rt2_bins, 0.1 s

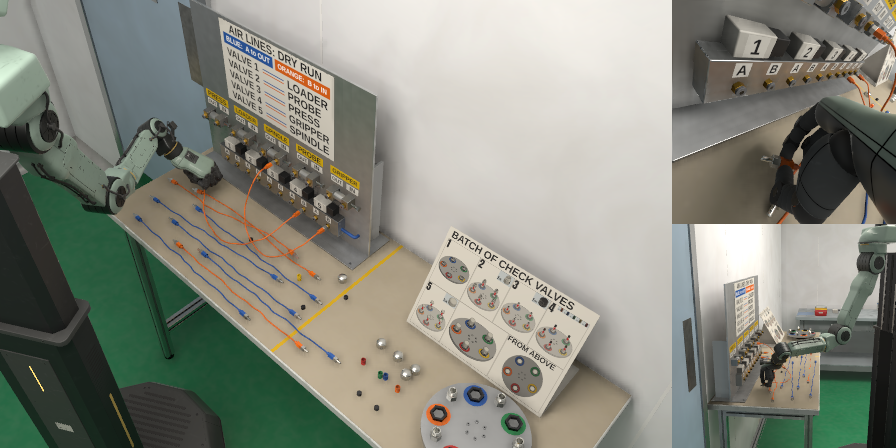R 650 -81 28, 11 -2 -99, 0 -100 1, 0, tips 21 42 127, 26 67 130, 8 54 76, -13 50 68. Base. Camera -844 -903 1464, 69 18 -70, 25 -97 0

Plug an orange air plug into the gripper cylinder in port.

0 130 129 122 128 128 128 255 128 128 128 128 128 128 128 128 128 128 128 128 128 128 128
